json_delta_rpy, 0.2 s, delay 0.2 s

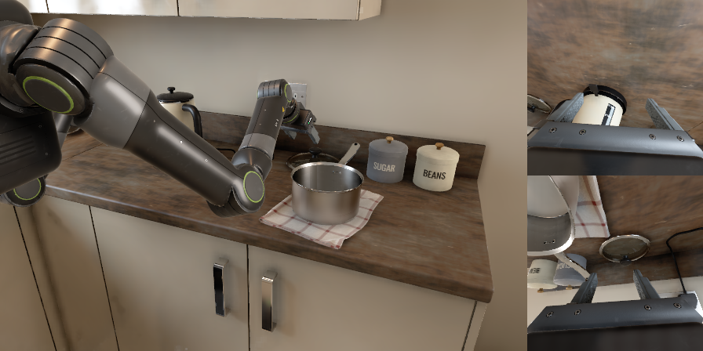R 703 -386 143, 70 -15 -69, 20 98 -1, 62. L 535 108 118, 43 -20 -88, 9 98 -18, 110. Camera -306 -691 500, 84 35 -41, 39 -92 0

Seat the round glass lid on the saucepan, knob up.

{"right": {"position": {"x": 33.2, "y": 4.3, "z": -4.6}}, "left": {"position": {"x": 0.4, "y": 0.3, "z": -0.3}}}
